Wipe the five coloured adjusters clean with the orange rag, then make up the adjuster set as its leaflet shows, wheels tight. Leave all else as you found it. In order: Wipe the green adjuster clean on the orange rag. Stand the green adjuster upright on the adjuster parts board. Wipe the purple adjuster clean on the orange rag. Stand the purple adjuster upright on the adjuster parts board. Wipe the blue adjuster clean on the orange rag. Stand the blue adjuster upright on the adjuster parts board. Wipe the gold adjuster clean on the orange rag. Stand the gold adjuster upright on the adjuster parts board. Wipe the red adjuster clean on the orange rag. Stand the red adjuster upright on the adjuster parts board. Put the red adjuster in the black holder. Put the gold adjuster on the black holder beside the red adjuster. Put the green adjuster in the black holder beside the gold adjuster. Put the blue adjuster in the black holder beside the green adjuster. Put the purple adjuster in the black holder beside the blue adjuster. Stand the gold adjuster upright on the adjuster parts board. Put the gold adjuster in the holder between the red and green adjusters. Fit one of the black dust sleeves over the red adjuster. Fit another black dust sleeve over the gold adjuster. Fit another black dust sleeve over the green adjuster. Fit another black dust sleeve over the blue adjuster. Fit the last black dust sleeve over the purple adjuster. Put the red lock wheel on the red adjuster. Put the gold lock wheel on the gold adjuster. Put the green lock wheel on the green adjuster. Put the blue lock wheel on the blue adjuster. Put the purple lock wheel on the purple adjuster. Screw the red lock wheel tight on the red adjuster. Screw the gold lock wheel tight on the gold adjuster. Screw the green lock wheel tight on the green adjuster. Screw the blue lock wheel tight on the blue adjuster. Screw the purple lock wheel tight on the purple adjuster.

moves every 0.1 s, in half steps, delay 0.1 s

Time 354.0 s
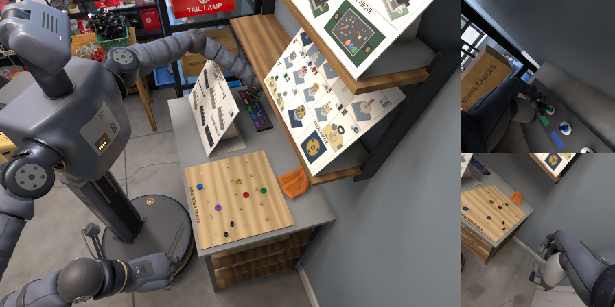C554 R451687290500600500593500538011t517528607i517566608m506543574r490540566l479539560e358665256 L526753516499600502501502400005t515463625i525443626m506443625r489457556l478458551e457667505

hold
hold
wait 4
L500502500501500498500
L498506499
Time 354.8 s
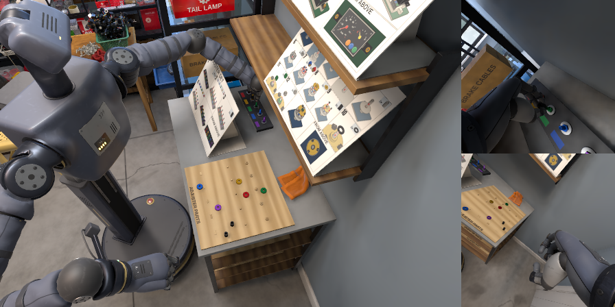C554 R451687290500600500593500538011t517528607i517566608m506543574r490540566l479539560e358665256 L525753516499600502501502400005t515463625i525443626m506443625r489457556l478458551e456667505

L498504499501500498500
hold
L500500500
hold
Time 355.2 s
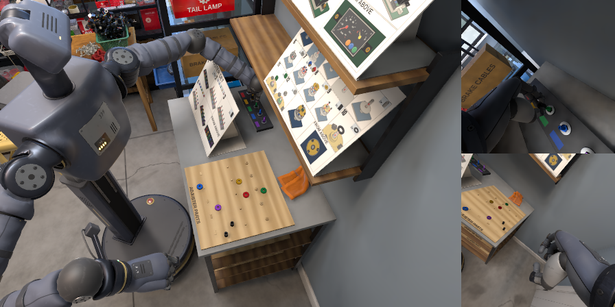C554 R451687290500600500593500538011t517528607i517566608m506543574r490540566l479539560e358665256 L525754516501600502501502400005t515463625i525443626m506443625r489457556l478458551e456667505

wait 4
L498500499
L498502499
L498504499
L500506500
L500508500
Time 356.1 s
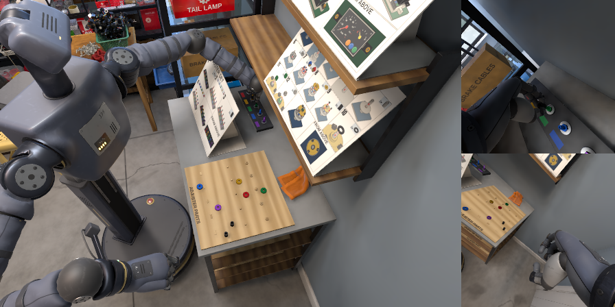C554 R451687290500600500593500538011t517528607i517566608m506543574r490540566l479539560e358665256 L525755515501600502501502400005t515463625i525443626m506443625r489457556l478458551e456667505

L500508500
hold
hold
hold
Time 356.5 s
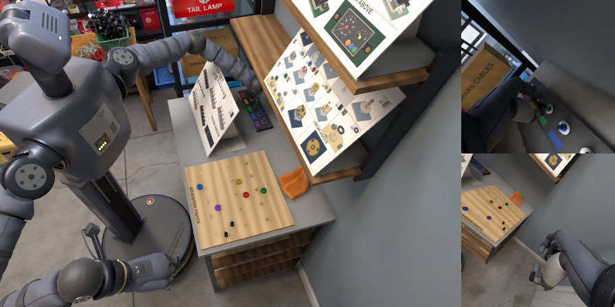C554 R451687290500600500593500538011t517528607i517566608m506543574r490540566l479539560e358665256 L525756516501600502501502400005t515463625i525443626m506443625r489457556l478458551e457668504

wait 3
L500506500
L500514500
L500520500
L500520500
L500516500
